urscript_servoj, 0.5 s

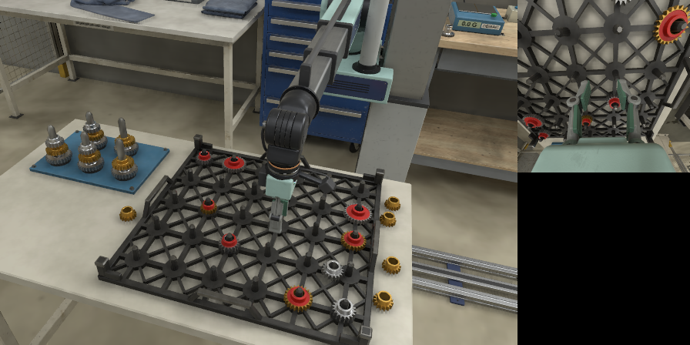R joints -88 89 179 179 0 -90 89, 73 817 107, 0 0 -100, 0 100 0, 46. Torso joints 655. Base. Camera -51 1482 736, 20 -77 -60, -96 -28 4
servoj([-1.5429, 1.5580, 0.179, 0.179, -0.0021, -1.5622, 1.5448])
rq_move(134)
set_torso([0.655])
set_base([0.000, 0.000, 0.0000])

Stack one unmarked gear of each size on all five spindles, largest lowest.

servoj([-1.6900, 1.5360, 0.196, 0.196, 0.0029, -1.5387, 1.6911])
